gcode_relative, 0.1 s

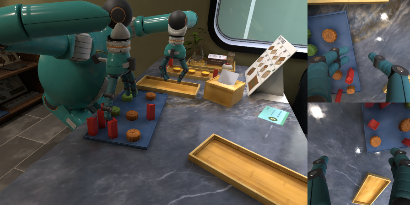R 382 -419 187, 0 0 -100, 0 100 0, 126, tips 0 -75 146, 12 74 147, -12 74 147. L 442 -45 142, 0 0 -100, 100 -7 0, 40, tips 0 29 145, 12 -28 146, -12 -28 147. Base. Camera 644 -911 472, -28 84 -46, 94 33 4

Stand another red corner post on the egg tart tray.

T2 G91 G1 X-4.8 Y-16.6 Z0.9 A-0.3 B-0.3 C-4.0 S40.0
